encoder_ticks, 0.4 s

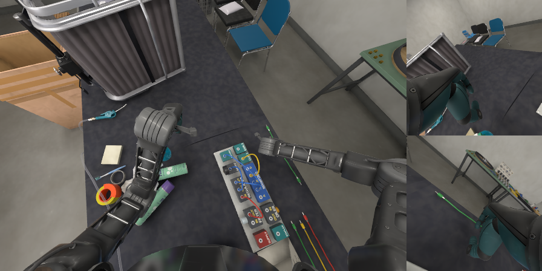R joints 68 56 -116 101 39 -81 139, 421 -391 115, -8 -3 -100, 31 -95 0, 11, tips 18 29 106, 17 66 108, 7 43 74, -11 40 66. L joints 20 1 -27 131 -7 -115 23, 450 90 419, 0 0 -100, -100 0 0, 11, tips 18 -28 106, 18 -65 107, 6 -43 75, -10 -41 66. Torso joints 507. Base. Head 0 69. Camera 216 0 895, 36 0 -93, 0 -100 0
2819,2683,734,3202,2489,1126,3627,11,18,29,106,17,66,108,7,43,74,-11,40,66,2277,2062,1739,3537,1966,739,2314,11,18,-28,106,18,-65,107,6,-43,75,-10,-41,66,507,0,0,2048,2048,2830

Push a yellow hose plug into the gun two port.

2792,2775,725,3262,2343,1213,3733,11,18,29,106,17,66,108,6,43,74,-11,40,66,2277,2062,1739,3536,1966,739,2314,11,17,-28,106,18,-65,107,6,-43,75,-10,-41,66,507,0,0,2048,2048,2830
